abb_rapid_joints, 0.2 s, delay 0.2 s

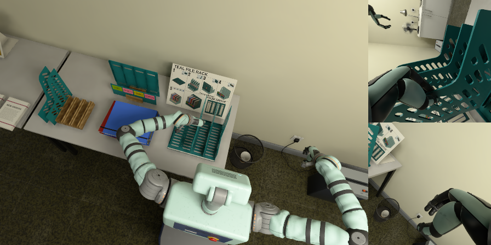R joints 38 126 -39 123 112 -45 40, 394 -420 384, 0 0 -100, 100 0 0, 27, tips 12 20 105, 18 59 105, 3 59 105. L joints 57 60 -66 104 -111 30 123, 525 123 202, 58 -9 -81, 3 100 -9, 0, tips 12 -31 104, 16 -41 105, 5 -42 105. Torso joints 300. Base. Camera -139 110 1523, 43 7 -90, 26 -96 5
T_ROB_R: MoveAbsJ [38.4,125.7,-39.1,123.4,111.8,-45.3,40.5], vmax, fine, tool0;
T_ROB_R: g_MoveTo 26.6;
T_ROB_R: Set_thumb [12.1,19.7,104.6];
T_ROB_R: Set_index [17.7,58.8,105.4];
T_ROB_R: Set_middle [3.5,58.9,105.2];
T_ROB_L: MoveAbsJ [57.1,60.1,-65.6,103.9,-111.4,29.9,123.3], vmax, fine, tool0;
T_ROB_L: g_MoveTo 0.0;
T_ROB_L: Set_thumb [11.6,-31.2,104.0];
T_ROB_L: Set_index [16.0,-40.9,104.9];
T_ROB_L: Set_middle [4.5,-42.2,105.3];
Set_torso [300.4];
Set_base [0.0,0.0,0.0];

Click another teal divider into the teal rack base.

T_ROB_R: Set_thumb [12.2,19.4,104.6];
T_ROB_R: Set_index [17.7,59.0,105.8];
T_ROB_R: Set_middle [3.5,59.1,105.9];
T_ROB_L: MoveAbsJ [57.5,59.6,-65.9,102.4,-106.0,30.6,119.2], vmax, fine, tool0;
T_ROB_L: Set_thumb [14.8,-50.2,96.3];
T_ROB_L: Set_index [16.1,-27.0,98.5];
T_ROB_L: Set_middle [3.9,-36.2,101.8];
Set_base [0.0,-0.2,0.0];
